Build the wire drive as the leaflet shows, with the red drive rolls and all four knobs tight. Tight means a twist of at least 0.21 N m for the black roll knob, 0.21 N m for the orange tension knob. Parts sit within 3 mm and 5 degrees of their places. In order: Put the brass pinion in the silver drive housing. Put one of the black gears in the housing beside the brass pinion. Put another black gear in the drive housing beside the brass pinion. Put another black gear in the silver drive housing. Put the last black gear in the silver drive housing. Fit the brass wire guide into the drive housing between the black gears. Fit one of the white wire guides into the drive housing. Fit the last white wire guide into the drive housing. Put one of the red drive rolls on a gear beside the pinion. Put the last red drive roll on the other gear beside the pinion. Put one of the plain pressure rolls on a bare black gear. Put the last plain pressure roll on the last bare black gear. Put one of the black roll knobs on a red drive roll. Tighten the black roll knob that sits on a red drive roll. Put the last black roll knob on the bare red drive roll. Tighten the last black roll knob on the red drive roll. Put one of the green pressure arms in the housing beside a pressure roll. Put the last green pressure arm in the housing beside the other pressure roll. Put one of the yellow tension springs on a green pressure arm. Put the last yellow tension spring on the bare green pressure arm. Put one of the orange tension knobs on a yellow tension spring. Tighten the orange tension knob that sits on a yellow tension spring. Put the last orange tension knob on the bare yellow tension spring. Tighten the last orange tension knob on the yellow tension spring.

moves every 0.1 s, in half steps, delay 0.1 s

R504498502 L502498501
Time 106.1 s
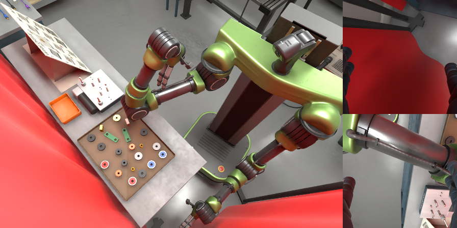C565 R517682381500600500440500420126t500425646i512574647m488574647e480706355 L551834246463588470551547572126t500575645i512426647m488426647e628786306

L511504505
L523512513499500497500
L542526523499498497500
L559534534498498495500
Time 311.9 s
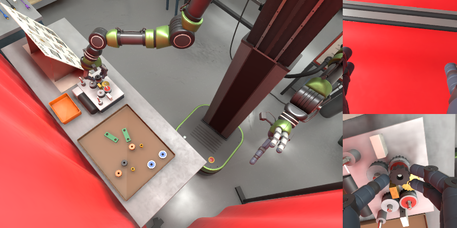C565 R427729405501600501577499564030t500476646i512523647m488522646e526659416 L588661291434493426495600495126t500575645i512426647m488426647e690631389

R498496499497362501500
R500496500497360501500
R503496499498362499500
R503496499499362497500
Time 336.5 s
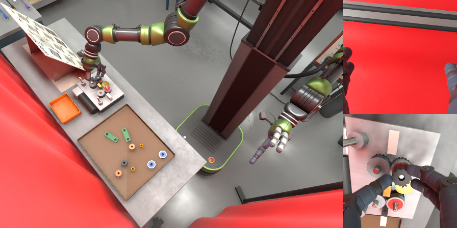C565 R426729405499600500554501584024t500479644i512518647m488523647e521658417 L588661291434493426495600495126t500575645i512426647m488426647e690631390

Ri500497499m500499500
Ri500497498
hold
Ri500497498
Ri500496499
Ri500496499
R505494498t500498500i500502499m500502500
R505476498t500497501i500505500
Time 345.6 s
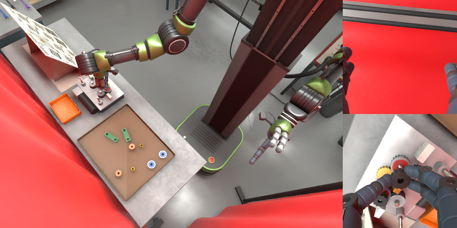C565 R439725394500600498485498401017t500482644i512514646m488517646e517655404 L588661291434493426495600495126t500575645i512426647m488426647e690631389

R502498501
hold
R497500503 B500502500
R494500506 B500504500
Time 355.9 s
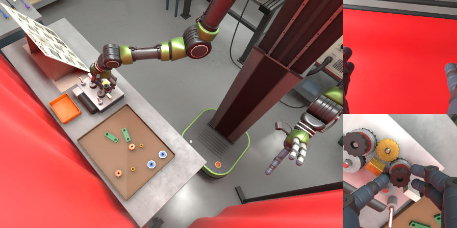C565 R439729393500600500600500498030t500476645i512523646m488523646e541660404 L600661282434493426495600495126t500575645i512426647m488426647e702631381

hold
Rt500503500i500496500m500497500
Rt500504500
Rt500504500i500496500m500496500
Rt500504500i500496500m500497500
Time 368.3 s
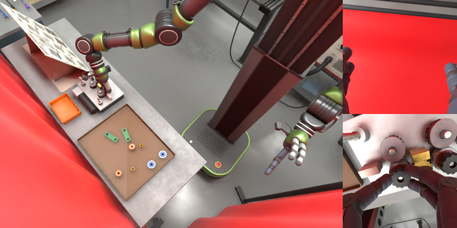C565 R439729393500600502467499595018t500481645i512515646m488517647e516649408 L600661282434493426495600495126t500575645i512426647m488426647e702631381

R504496499497642503500
R504496499499642504500
R504498499499640504500
R504498499499640502500
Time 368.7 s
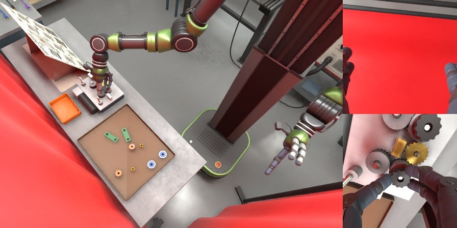C565 R439729393501600501549498587018t500481645i512515646m488517647e532657407 L600661282434493426495600495126t500575645i512426647m488426647e702631381

R504496501499632504500
R504496499499620504500
R503496499501588504500
R503496499501552504500
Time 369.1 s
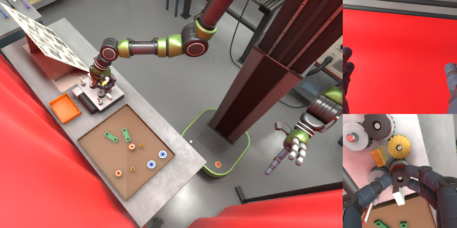C565 R439729393501600500592499539018t500481645i512515646m488517647e539660406 L600661282434493426495600495126t500575645i512426647m488426647e702631381

hold
hold
hold
hold
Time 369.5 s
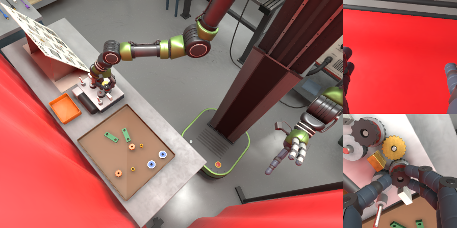C565 R439730393500600500597500525018t500481645i512515646m488517647e541660405 L600661283434493426495600495126t500575645i512426647m488426647e702631381

R503496499502494501500t500507498i500495499m500494498
R503494499502490501500t500499500i500499500m500499500
R503494499500486500500t500499500i500501500m500502500
R503494499499480502500t500498500i500503500m500503500
R503492499500456500500t500497500i500504500m500504500
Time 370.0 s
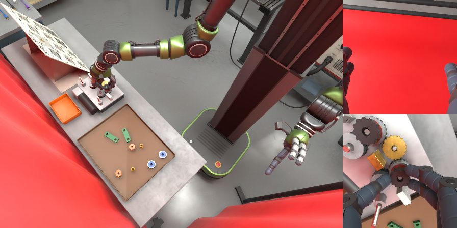C565 R439729393500600500595500530022t500478646i512516647m488518647e540660405 L600661282434493426495600495126t500575645i512426647m488426647e702631381

R503492499500426500500m500504500
R503494499500396500500t500497500
R501498498500378500500t500500499i500503500m500502500
R501498498499368502500i500503500
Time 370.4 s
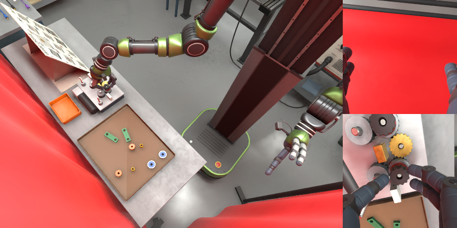C565 R439728393501600501573499569029t500475646i512520647m488522647e536659407 L600661282434493426495600495126t500575645i512426647m488426647e702631381

R500498500498364499500t500501500m500501500
R502498501498362499500i500502500
R502498501499362497500
R503498499499362497500
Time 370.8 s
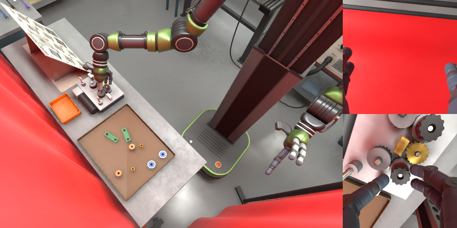C565 R439729393499600501501499600030t500476645i512523647m488523647e522653408 L600661283434493426495600495126t500575645i512426647m488426647e702631381

R504496499501364498500t500499500
R504496499501364498500
R506496502501364498500
R504496501501364498500
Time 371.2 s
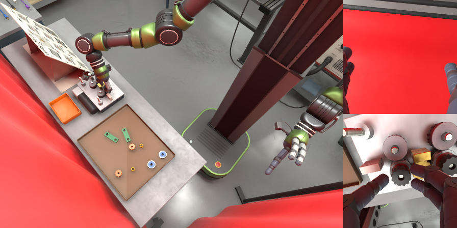C565 R439729393499600500428499569031t500475645i512523647m488523647e507643406 L600661282434493426495600495126t500575645i512426647m488426647e702631381

R504496501503364499500
R504496501503364499500
R506498502503362499500
R504498501503362499500
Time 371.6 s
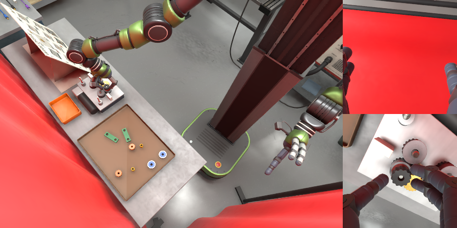C565 R439728393499600499400499495031t500475645i512523647m488523647e501637400 L600661282434493426495600495126t500575645i512426647m488426647e702631381

R503498503504362501500
R501498503504364501500
R503498503504364501500
R501498503504362501500
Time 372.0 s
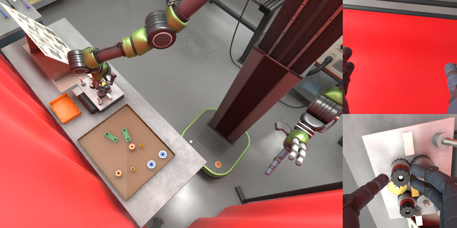C565 R439729393500600499435499424031t500475645i512523647m488523647e509643395 L600661282434493426495600495126t500575645i512426647m488426647e702631381

R501498503503362503500
R501498503501362503500
R501498503501366503500
R501500503501376503500
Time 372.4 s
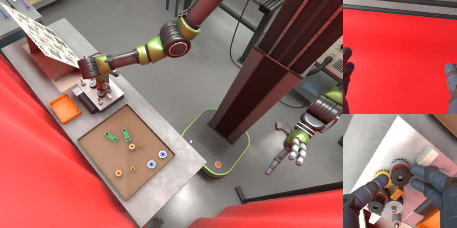C565 R439728393501600499511499401031t500475645i512523647m488523647e524653397 L600661282434493426495600495126t500575645i512426647m488426647e702631381

R500504500501396503500
R500504500501432504500
R500502500
hold
